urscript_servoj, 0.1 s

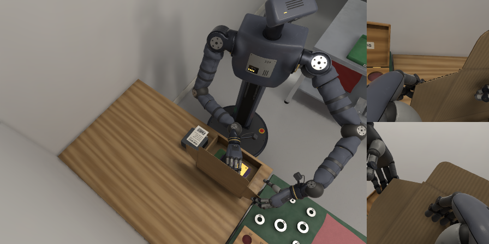R joints 22 11 -56 97 -58 -42 77, 579 64 200, 78 23 -58, 55 17 82, 67, tips 15 6 125, 21 88 126, 4 87 126, -13 88 121, -28 89 109. L joints 61 50 -69 73 125 -43 -3, 623 189 225, -20 -74 -64, -96 26 0, 90, tips 15 5 125, 21 -100 125, 4 -99 125, -13 -100 122, -28 -99 105. Torso joints 813. Base. Camera 940 4 1386, -39 -21 -89, -39 92 -5
servoj([0.3767, 0.1849, -0.9810, 1.6891, -1.0053, -0.7281, 1.3437]) # right
rq_move(78) # right
set_thumb([0.015, 0.006, 0.125]) # right
set_index([0.021, 0.088, 0.126]) # right
set_middle([0.004, 0.087, 0.126]) # right
set_ring([-0.013, 0.088, 0.121]) # right
set_little([-0.028, 0.089, 0.109]) # right
servoj([1.0562, 0.8664, -1.2121, 1.2796, 2.1874, -0.7567, -0.0492]) # left
rq_move(16) # left
set_thumb([0.015, 0.005, 0.125]) # left
set_index([0.021, -0.100, 0.125]) # left
set_middle([0.004, -0.099, 0.125]) # left
set_ring([-0.013, -0.100, 0.122]) # left
set_little([-0.028, -0.099, 0.105]) # left
set_torso([0.813])
set_base([0.000, 0.000, 0.0000])

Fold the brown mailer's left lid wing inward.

servoj([0.3770, 0.1851, -0.9815, 1.6897, -1.0040, -0.7285, 1.3429]) # right
set_middle([0.004, 0.088, 0.126]) # right
set_ring([-0.013, 0.088, 0.122]) # right
set_little([-0.028, 0.090, 0.109]) # right
servoj([1.0541, 0.8695, -1.2111, 1.2830, 2.1880, -0.7558, -0.0503]) # left
rq_move(17) # left
set_thumb([0.015, 0.006, 0.125]) # left
set_index([0.021, -0.099, 0.125]) # left
set_middle([0.004, -0.100, 0.125]) # left
set_ring([-0.013, -0.101, 0.122]) # left
set_little([-0.028, -0.100, 0.105]) # left
set_base([0.000, 0.000, -0.0001])
